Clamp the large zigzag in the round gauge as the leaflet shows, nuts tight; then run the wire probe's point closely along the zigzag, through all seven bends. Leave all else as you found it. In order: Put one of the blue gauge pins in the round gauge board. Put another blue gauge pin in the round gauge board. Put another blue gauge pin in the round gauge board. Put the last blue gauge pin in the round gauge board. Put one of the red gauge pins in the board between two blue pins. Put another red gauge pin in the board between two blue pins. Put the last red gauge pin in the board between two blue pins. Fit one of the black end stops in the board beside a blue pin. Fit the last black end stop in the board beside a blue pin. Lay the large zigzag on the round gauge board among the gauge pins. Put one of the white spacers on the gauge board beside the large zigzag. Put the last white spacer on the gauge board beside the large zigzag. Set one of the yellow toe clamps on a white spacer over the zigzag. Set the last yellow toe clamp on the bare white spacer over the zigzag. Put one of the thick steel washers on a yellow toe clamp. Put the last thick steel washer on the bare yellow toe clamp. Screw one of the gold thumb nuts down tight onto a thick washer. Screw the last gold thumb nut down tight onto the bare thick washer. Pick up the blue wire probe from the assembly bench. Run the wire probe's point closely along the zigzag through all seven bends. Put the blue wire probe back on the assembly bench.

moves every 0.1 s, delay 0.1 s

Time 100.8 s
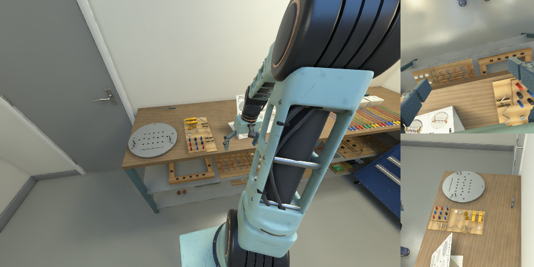C543 R548627365500600501402500478138e534504296

hold
B504501500
B514504499
B527509499
B539513499
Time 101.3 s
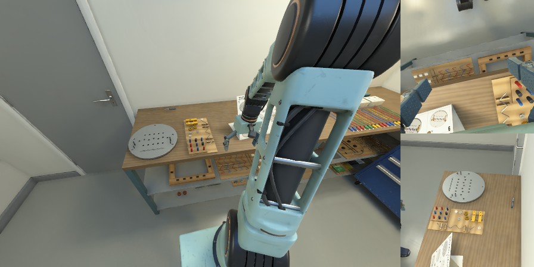C543 R548627366500600501402500478138e534504296

B549516498
B555517497
B556517497
B555517498
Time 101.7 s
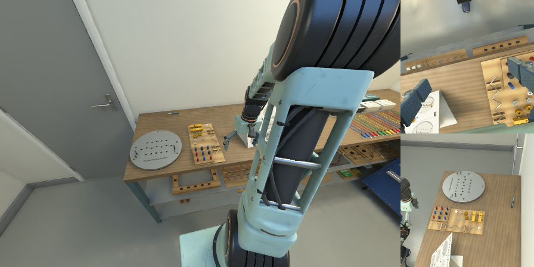C543 R548627365500600501402500478138e535504293

B550516498
B542513498
B532510499
B519506500
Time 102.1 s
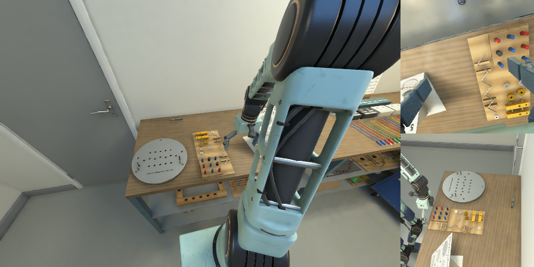C543 R549627365500600500402500478138e535504295

hold
hold
hold
hold
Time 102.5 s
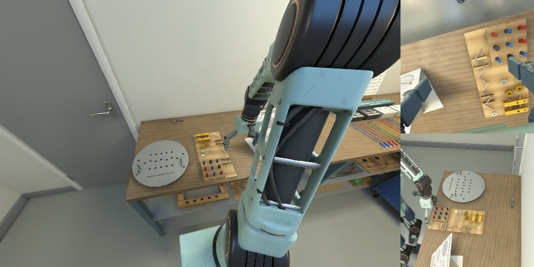C543 R548627366500600500402500478138e533505297

hold
hold
R493503500500507500460
R485508501500515500460
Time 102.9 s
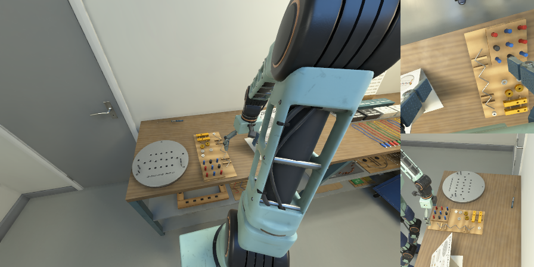C543 R548627366500600501402500480138e534504297

R475513502500525500460
R468516502500533500460
R464519502500537500460
R462519502500540500460
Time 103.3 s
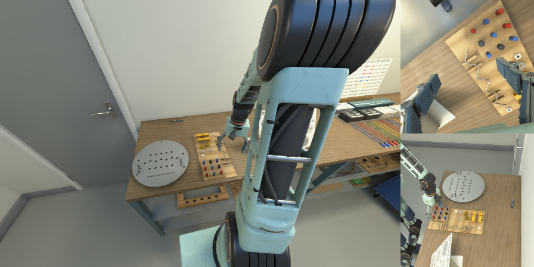C543 R536633366500600500402500521100e530505299

R461520502500541500460
R462519502501539500460
R462519502501539500460
R464518502500538500472
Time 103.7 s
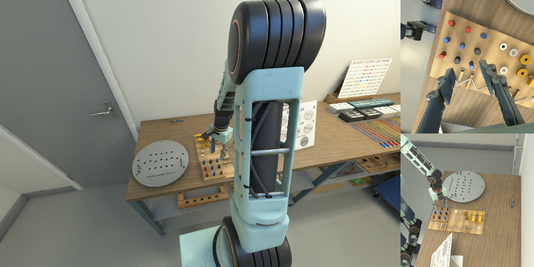C543 R519642367500600500432500573042e522508305

R473514502500533500500
R481510501501528500500
R486508501501519501500
R489508501501511501500
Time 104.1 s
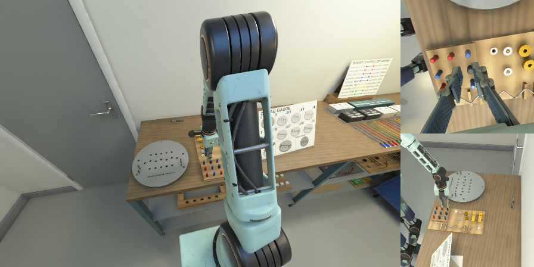C543 R508648367501600500473500596022e512512309

R491511501500505500500
R493513500500502500500
R496508500
R499502500
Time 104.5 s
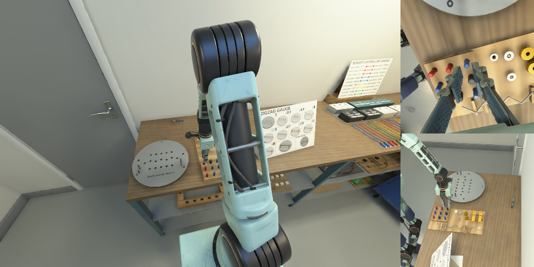C543 R504653367500600500480500598022e509514312

hold
hold
R499507500
R499514499
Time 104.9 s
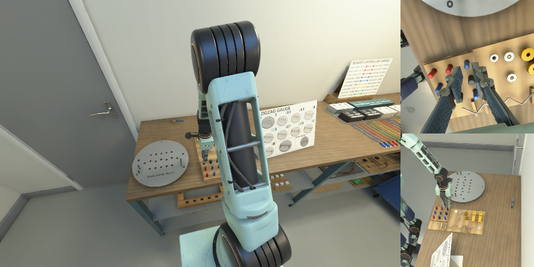C543 R504654368500600500480500598022e508515314

R499516499
R500514500
R500508500
hold
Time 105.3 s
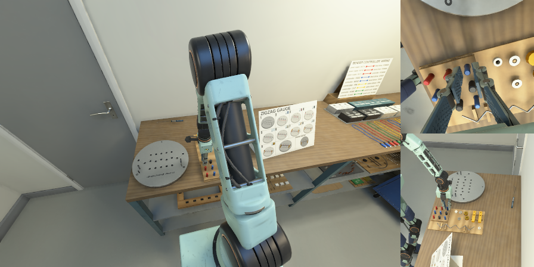C543 R504660367500600500480500598022e507517317

R500500500
R500500500501499500478
hold
hold
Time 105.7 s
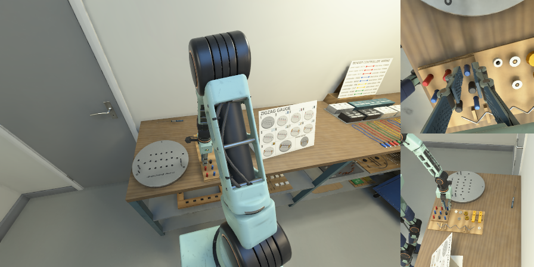C543 R504660367500600501479499598018e507518317

hold
hold
hold
R500499500
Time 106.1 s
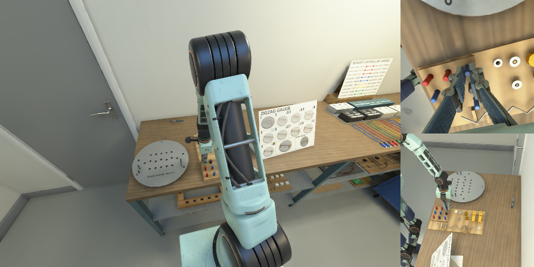C543 R504660367500600501479499598010e507518317

R500492500
R500484500
R498475500
R493469500
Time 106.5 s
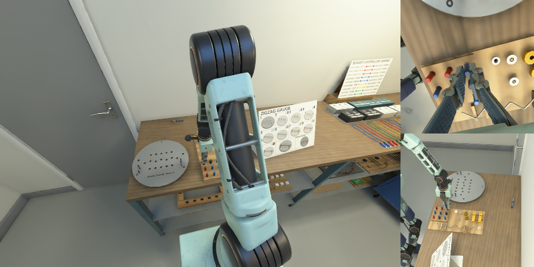C543 R504655367500600501479499598010e508516314

R482472500499500500500
R471480500
R460490501
R453497501
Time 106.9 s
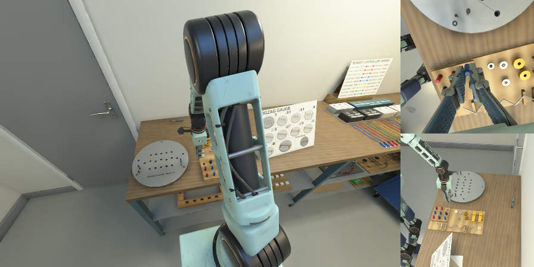C543 R494644367500600501479499598010e507511307

R450500500
R451500501
R450500501
R450501501501500501500
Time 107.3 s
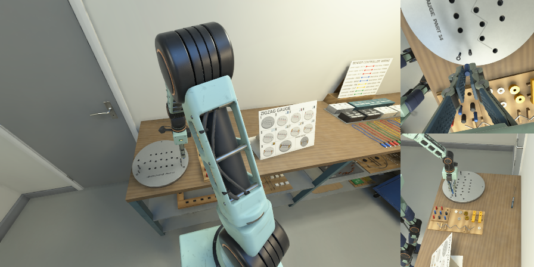C543 R469644367500600500479500598010e495516307

R450501500
R450500500
R450500500
R451500501
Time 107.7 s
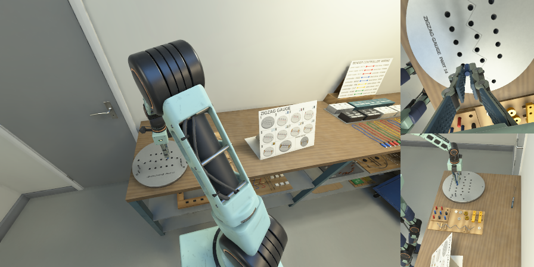C543 R450644367500600501479500598010e487520307

R451500501
R451500500
R452503500
R457508500
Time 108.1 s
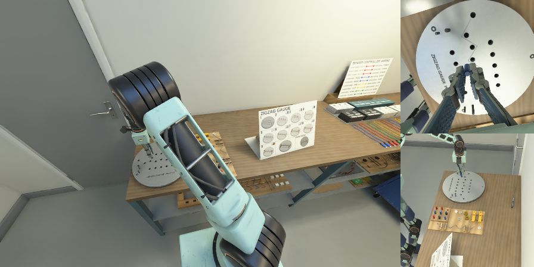C543 R428644367500600500480500598010e477528307

R468518501
R480526501
R491525500
R498517500
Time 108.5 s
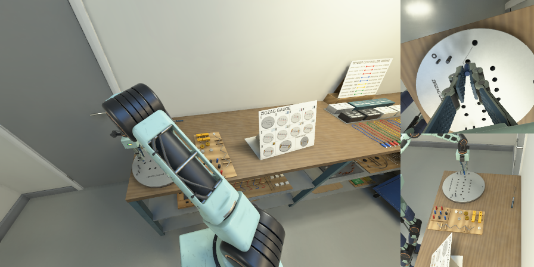C543 R416652367500600500480500598010e468538310

R500508500
hold
R500500500
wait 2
R501501500
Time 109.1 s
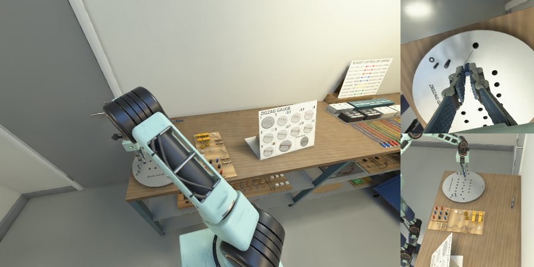C543 R416656367499600500480499598010e467540311

R502502501
R501503501
R500504500
R500505500
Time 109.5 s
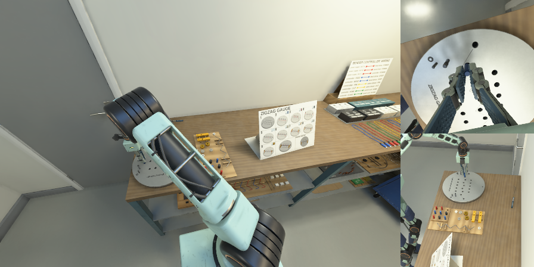C543 R416657367499600500480500598010e467540311

R500505500
R500506499
R500505499
R500505500
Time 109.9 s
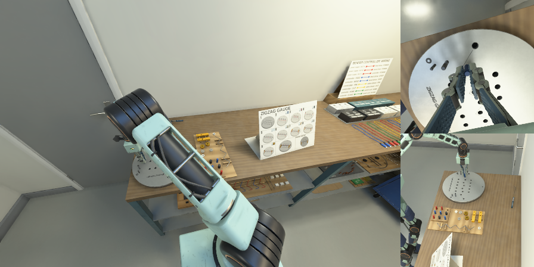C543 R416659367499600501480499598010e466541311

R500505500499500500512
hold
R500501500
hold
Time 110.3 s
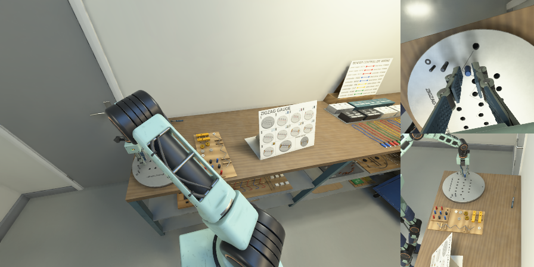C543 R416660367499600500480500598022e466543312

hold
hold
R500490500
R502481500
R510475499
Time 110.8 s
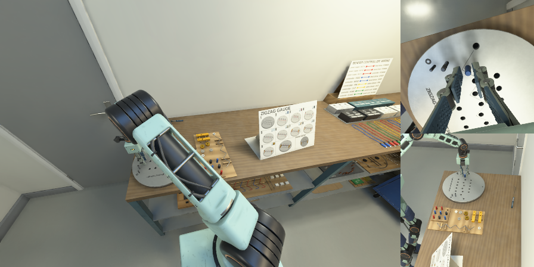C543 R416659367499600500480500598022e466542312

R520476498
R535485497
R546495496e526474498
R552499496
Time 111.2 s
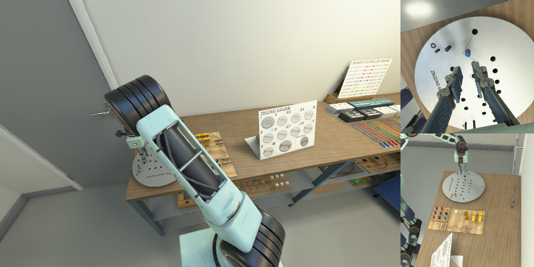C543 R425650366499600500479499598022e472532309

R553499496
R553500495
R553500495
R553500495
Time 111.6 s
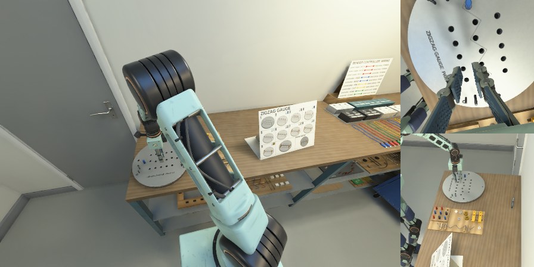C543 R448650365499600501479499598022e485522308

R554500495
R552500495
R552500495
R553500495
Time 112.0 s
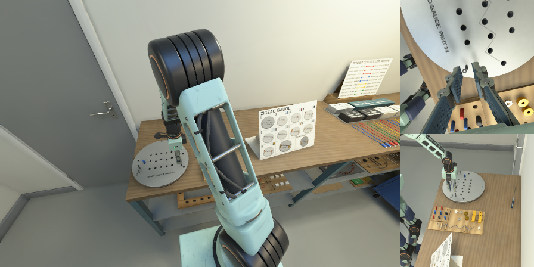C543 R472650363499600501479499598022e496516307

R553500495
R554500495
R552500495
R549501496
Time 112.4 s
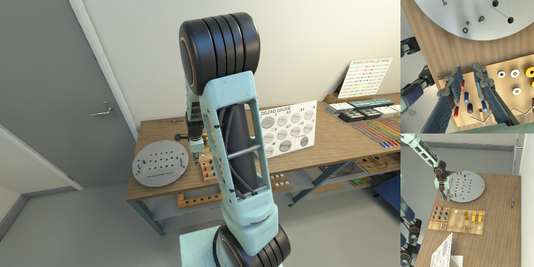C543 R495650361499600501479499598022e507511307

R545503496
R531507497
R516510498
R506507500
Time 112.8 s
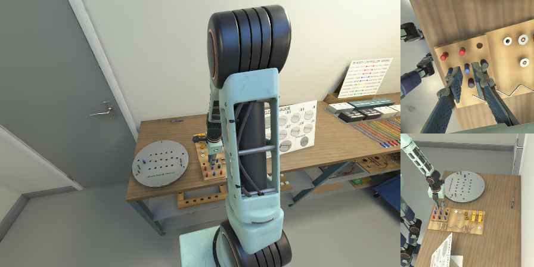C543 R514651360499600501479499598022e515510308

hold
hold
hold
R499507500
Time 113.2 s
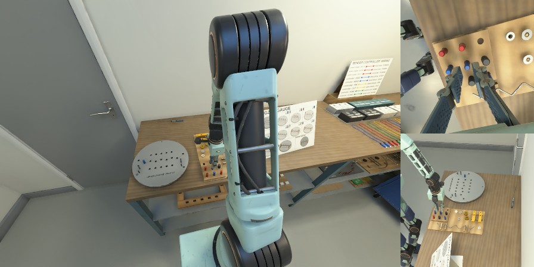C543 R516653360499600501479499598022e515511309

R500514500
R500516500
R500513500
R500507500
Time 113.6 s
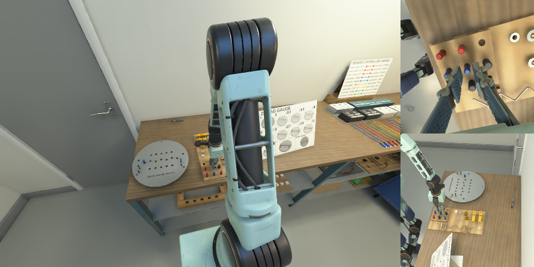C543 R516659359500600500479499598022e514513313

hold
hold
R500500499500500500478
hold
R500500500
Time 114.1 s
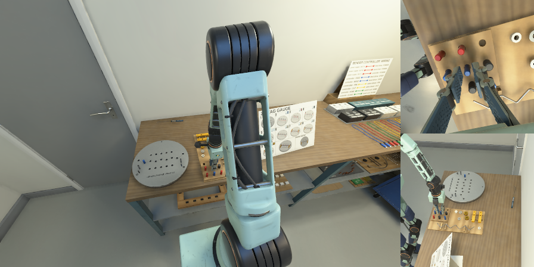C543 R516660359500600501479499598015e514514314

hold
hold
hold
R500499500
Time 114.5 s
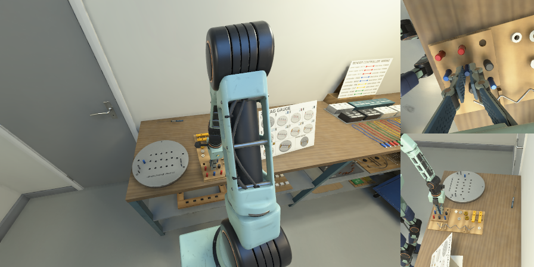C543 R516660359500600501479499598010e514514314

R500492500
R499483500
R496473500
R491467501
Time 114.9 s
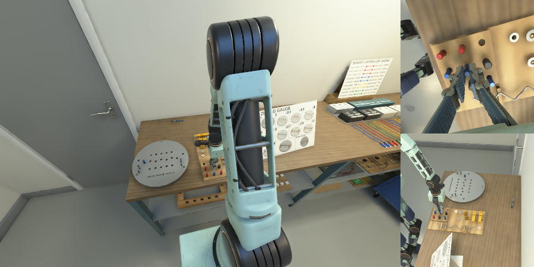C543 R515656359500600501479499598010e514512311

R479472504
R466482506
R455492507
R449498508
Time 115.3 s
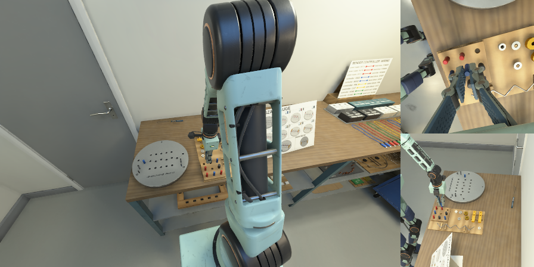C543 R506644361500600501479499598010e512508303

R447500508
R447500508
R448500508
R447500507
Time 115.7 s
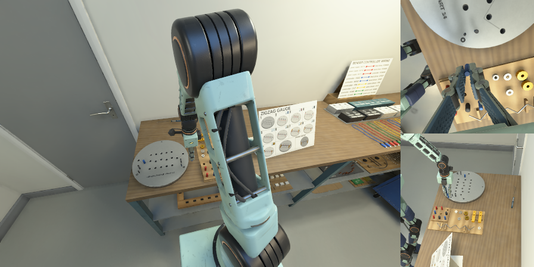C543 R484644364500600500479500598010e502512304

R448500507
R448500508e480513507
R449501508
R448501508
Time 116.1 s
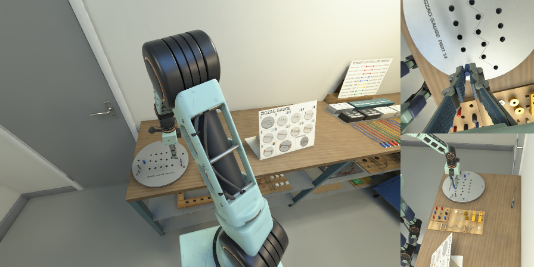C543 R461644367500600500479500598010e492517307

R448502507
R452506507
R464517506
R477526504
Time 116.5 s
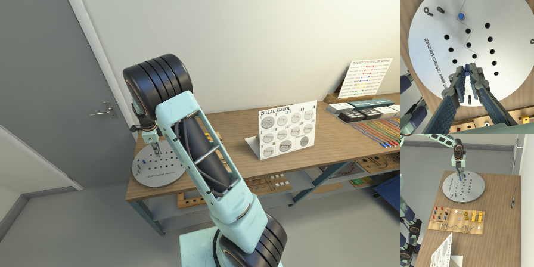C543 R438645369500600500480500598010e481526310

R489526502
R496518500
R500509500501500501500
R501503500
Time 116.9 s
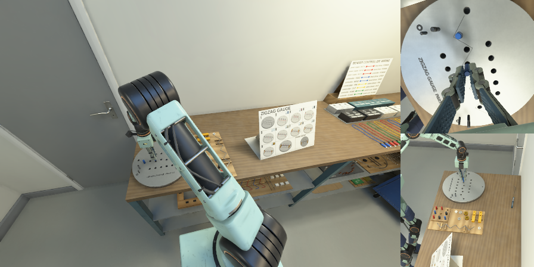C543 R432655370499600500480500598010e475534314

hold
hold
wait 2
R500501501
R499502501
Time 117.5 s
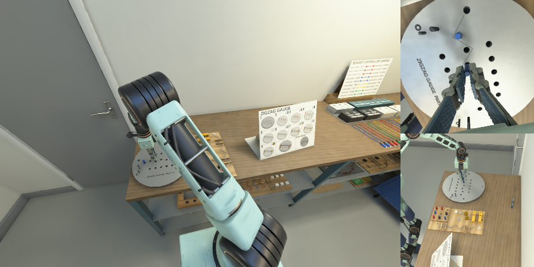C543 R432656370499600500480499598010e475534314

R499503501
R500504500
R500505500
R500505500
